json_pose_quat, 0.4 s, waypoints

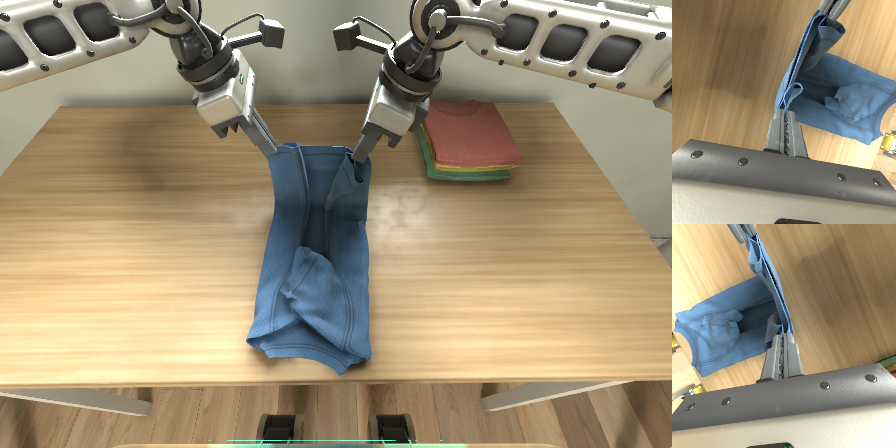R 476 -39 961, 8 34 -94, 97 -23 0, 3. L 491 105 959, 4 -34 -94, -100 -8 -1, 3. Base. Head 0 54. Camera 113 0 1279, 58 0 -81, 0 -100 0
{"right": {"position": [0.476, -0.039, 0.961], "rotation": [0.108, -0.770, -0.612, -0.140], "gripper": 0.003}, "left": {"position": [0.491, 0.105, 0.959], "rotation": [0.116, 0.724, -0.667, 0.132], "gripper": 0.003}, "base": [0.000, 0.000, 0.000], "head": [-0.001, 0.950]}

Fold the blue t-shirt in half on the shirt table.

{"right": {"position": [0.416, -0.039, 0.981], "rotation": [0.118, -0.746, -0.642, -0.132], "gripper": 0.001}, "left": {"position": [0.431, 0.105, 0.979], "rotation": [0.126, 0.692, -0.700, 0.122], "gripper": 0.001}, "base": [-0.001, 0.000, 0.000], "head": [-0.003, 0.937]}
